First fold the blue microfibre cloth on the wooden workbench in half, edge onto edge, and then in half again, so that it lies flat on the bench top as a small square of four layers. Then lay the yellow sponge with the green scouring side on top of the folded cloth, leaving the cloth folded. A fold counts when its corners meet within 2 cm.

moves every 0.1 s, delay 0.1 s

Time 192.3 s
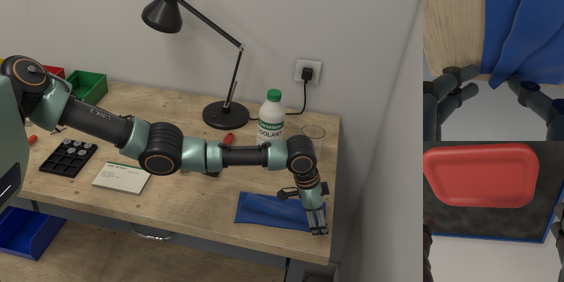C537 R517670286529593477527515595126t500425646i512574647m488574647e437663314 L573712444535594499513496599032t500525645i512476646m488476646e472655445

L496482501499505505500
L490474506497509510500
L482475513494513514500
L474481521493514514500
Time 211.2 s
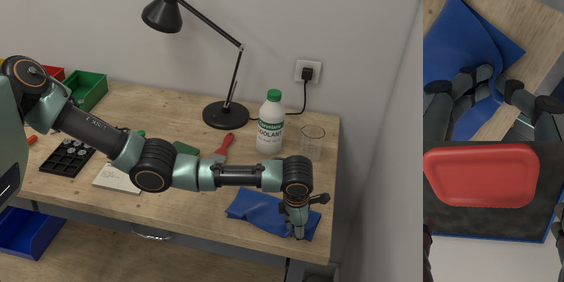C537 R517670285529593477527515595126t500425646i512574647m488574647e437663314 L556715439514597521514519403001t500509647i512492648m488491647e469661436

Lt500497499i500504499m500501500
Lt500486493i500512494m500509496
Lt500474486i500520489m500517492
Lt500467479i500526485m500523488
hold
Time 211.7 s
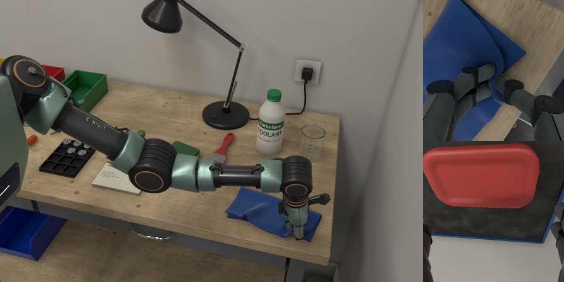C537 R517670286529593477527515595126t500425646i512574647m488574647e438663314 L556715439514597522514520403000t500507646i512493648m488493646e469661436

hold
L500495499499498500500t500470480
L503488498499496500500
L506484499498494499500
L507485501496493498500t500474484i500522488m500518491
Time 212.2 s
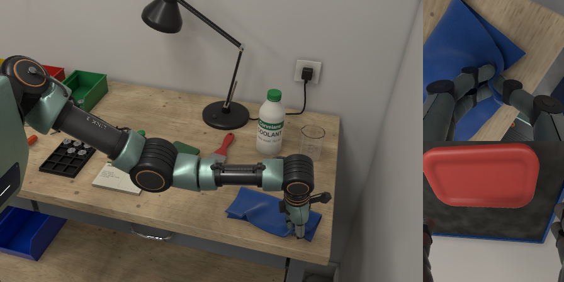C537 R517670286529593477527515595126t500425646i512574647m488574647e438663314 L558712439513597521518518403000t500507646i512494647m488493646e471658436

L508487505495491497500t500480489i500517492m500513494
L509491508493491497500t500484492i500513494m500510496
L510493510492491498500
L509495510493491498500
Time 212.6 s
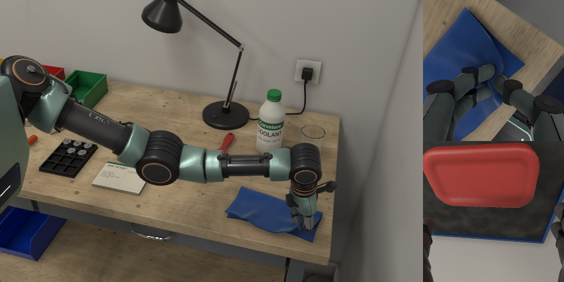C537 R517670286529593477527515595126t500425646i512574647m488574647e437663314 L562709441514598515530510405000t500508646i512493648m488492646e474653439

hold
L501498502498498499500
hold
hold
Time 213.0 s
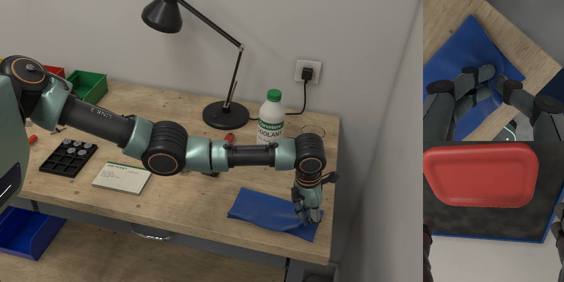C537 R517670286529593477527515595126t500425646i512574647m488574647e437663314 L564708443515598511536505407000t500508646i512493647m488492646e475651440

hold
hold
L497499499
hold
hold
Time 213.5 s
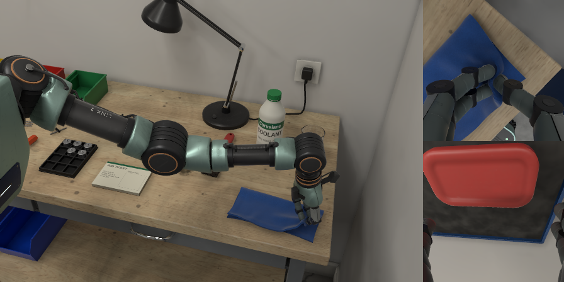C537 R517670286529593477527515595126t500425646i512574647m488574647e437663314 L564708443515598510536505407000t500508646i512493647m488492646e475651440

hold
L498501499500499500500
L498504498
L499505497500499500500
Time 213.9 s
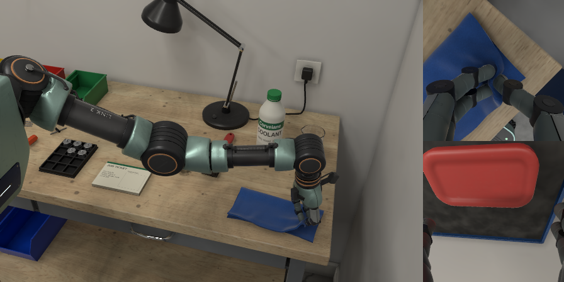C537 R517670286529593477527515595126t500425646i512574647m488574647e437663314 L564710443514598511537505407000t500508646i512493647m488492646e475651440

L500505497500499499500
L500502498500499499500
hold
hold
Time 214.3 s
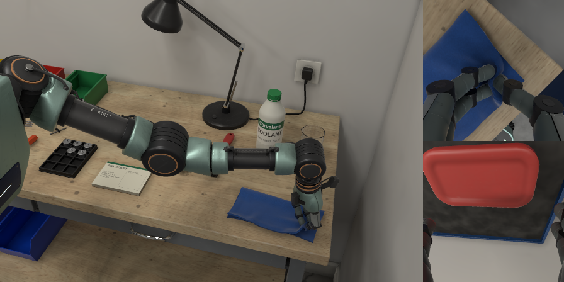C537 R517670286529593477527515595126t500425646i512574647m488574647e437663314 L565711442515598511538504407000t500508646i512493647m488492646e476650439

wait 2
Lt500484492m500510496
Lt500492495i500506496m500504497
Lt500506499i500493499m500492500
Lt500516499i500484499m500485500
Lt500518500i500483500m500484501
hold
